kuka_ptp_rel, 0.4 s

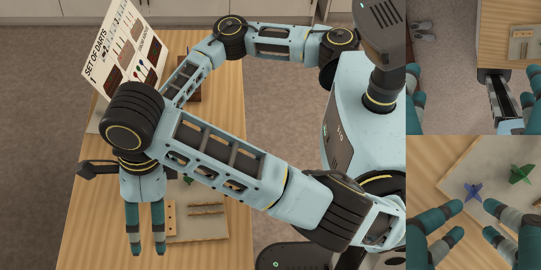R joints 83 28 -97 80 -94 79 94, 528 -120 82, 0 0 -100, -75 66 0, 21, tips 18 -19 131, 19 19 132, -19 18 131, -19 -19 131. L joints 144 23 -129 46 -46 116 -74, 502 269 525, 0 0 -100, 0 -100 0, 112, tips 19 66 131, 19 -66 131, -19 -66 131, -19 66 131. Torso joints 728. Base. Camera 423 666 1194, -1 -63 -78, -100 3 -1

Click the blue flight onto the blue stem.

R: PTP_REL {A1 -0.34, A2 0.23, A3 -0.18, A4 0.11, A5 -0.26, A6 -0.40, A7 -0.06}
